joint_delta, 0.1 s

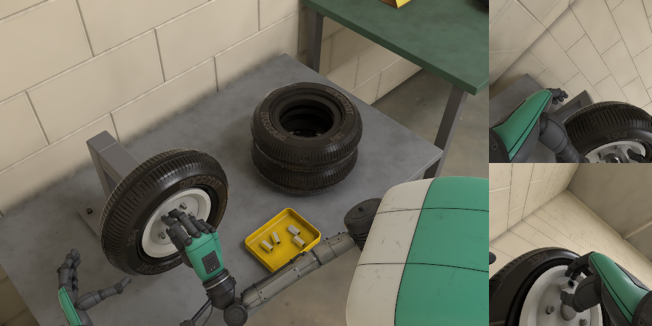R joints 53 16 -88 78 104 93 -63, 587 -23 305, 99 -15 0, -1 -11 99, 29, tips 15 24 124, 24 69 125, 6 69 125, -10 41 63, -22 39 57. L joints 29 13 -3 73 96 -43 10, 646 126 275, 19 -98 -1, -98 -19 1, 96, tips 15 21 118, 21 -115 119, 4 -115 120, -13 -116 117, -28 -113 96. Torso joints 268. Base. Camera 25 358 1208, 45 -50 -74, -77 -64 -4

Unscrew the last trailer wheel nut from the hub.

R455392594417538592733499t500500500i500500500m500499500r500500500l501500501 L500500500501500500500500t500499500i500500500m500501500r500500500l500501500 B500500500
